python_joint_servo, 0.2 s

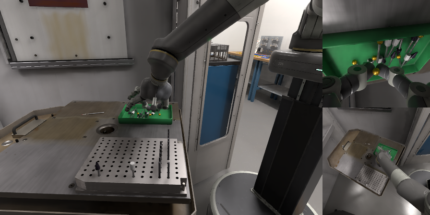R joints -31 70 -56 101 26 36 -10, 586 -254 64, -4 -56 -83, 88 -42 24, 0, tips 0 -14 176, 30 94 176, 0 9 178, -30 98 175. Torso joints 853. Base. Camera 806 362 359, -36 -84 -41, -92 40 0
arm.servo_j([-0.536, 1.217, -0.978, 1.769, 0.447, 0.630, -0.167])
arm.gripper.move(0.000)
arm.move_thumb(0.000, -0.014, 0.176)
arm.move_index(0.030, 0.094, 0.176)
arm.move_middle(0.000, 0.009, 0.178)
arm.move_ring(-0.030, 0.098, 0.175)
torso.move(0.853)
base.move(0.000, 0.000, 0.000)

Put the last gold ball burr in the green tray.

arm.servo_j([-0.558, 1.295, -0.992, 1.732, 0.435, 0.657, -0.112])
arm.move_thumb(0.000, -0.006, 0.173)
arm.move_middle(0.000, -0.002, 0.173)
